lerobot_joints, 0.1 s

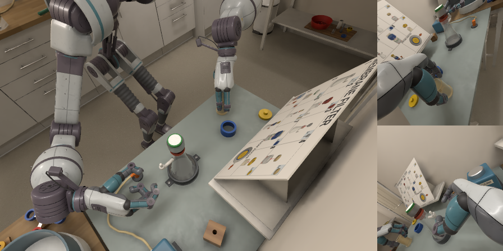R joints 25 36 41 102 101 -73 26, 593 -528 976, 25 93 -26, 97 -26 1, 28, tips 24 24 133, 25 91 135, 8 54 92. L joints 112 31 -89 116 65 -57 30, 620 -116 912, 0 0 -100, -50 86 0, 56, tips 21 -20 153, 30 -96 155, 6 -96 154. Torso joints 399. Camera 848 -641 1525, -37 47 -80, 86 51 -9
{"right_j1.pos": 24.8, "right_j2.pos": 36.3, "right_j3.pos": 40.8, "right_j4.pos": 102.4, "right_j5.pos": 101.0, "right_j6.pos": -73.1, "right_j7.pos": 25.7, "right_grip.pos": 24, "right_thumb_x.pos": 23.8, "right_thumb_y.pos": 24.4, "right_thumb_z.pos": 133.4, "right_index_x.pos": 24.6, "right_index_y.pos": 91.4, "right_index_z.pos": 134.9, "right_middle_x.pos": 8.4, "right_middle_y.pos": 54.1, "right_middle_z.pos": 92.5, "left_j1.pos": 111.9, "left_j2.pos": 31.5, "left_j3.pos": -89.2, "left_j4.pos": 115.9, "left_j5.pos": 64.8, "left_j6.pos": -56.8, "left_j7.pos": 29.9, "left_grip.pos": 47, "left_thumb_x.pos": 21.2, "left_thumb_y.pos": -19.6, "left_thumb_z.pos": 153.5, "left_index_x.pos": 29.6, "left_index_y.pos": -95.9, "left_index_z.pos": 154.9, "left_middle_x.pos": 5.7, "left_middle_y.pos": -96.3, "left_middle_z.pos": 154.5, "t1.pos": 398.9}

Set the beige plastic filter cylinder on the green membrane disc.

{"right_j1.pos": 24.8, "right_j2.pos": 36.3, "right_j3.pos": 40.8, "right_j4.pos": 102.5, "right_j5.pos": 101.0, "right_j6.pos": -73.1, "right_j7.pos": 25.7, "right_grip.pos": 24, "right_thumb_x.pos": 23.8, "right_thumb_y.pos": 24.1, "right_thumb_z.pos": 133.5, "right_index_x.pos": 24.5, "right_index_y.pos": 91.4, "right_index_z.pos": 134.8, "right_middle_x.pos": 8.4, "right_middle_y.pos": 54.2, "right_middle_z.pos": 92.6, "left_j1.pos": 111.9, "left_j2.pos": 31.5, "left_j3.pos": -89.2, "left_j4.pos": 116.0, "left_j5.pos": 64.8, "left_j6.pos": -56.8, "left_j7.pos": 29.9, "left_grip.pos": 31, "left_thumb_x.pos": 21.2, "left_thumb_y.pos": -30.6, "left_thumb_z.pos": 153.5, "left_index_x.pos": 29.6, "left_index_y.pos": -84.9, "left_index_z.pos": 154.9, "left_middle_x.pos": 5.7, "left_middle_y.pos": -85.3, "left_middle_z.pos": 154.5, "t1.pos": 398.9}
